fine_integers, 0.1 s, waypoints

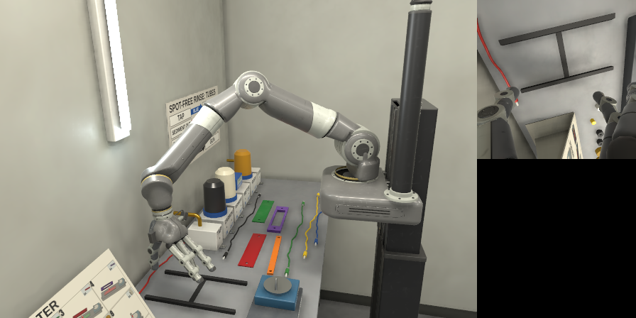R 588 318 916, -11 2 -99, -95 29 11, 143, tips 0 -84 176, 30 124 157, 0 82 178, -30 124 157. Base. Camera 131 1209 1570, 25 -92 -30, -97 -25 -3
58834,31842,91578,18173,-24647,-1249,14312,0,-8406,17613,3034,12449,15682,0,8237,17797,-3034,12448,15682,0,0,0

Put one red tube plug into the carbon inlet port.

60836,31464,89902,18970,-24208,-1269,14331,0,-8449,17534,3034,12503,15639,0,8219,17775,-3034,12502,15640,66,0,-1
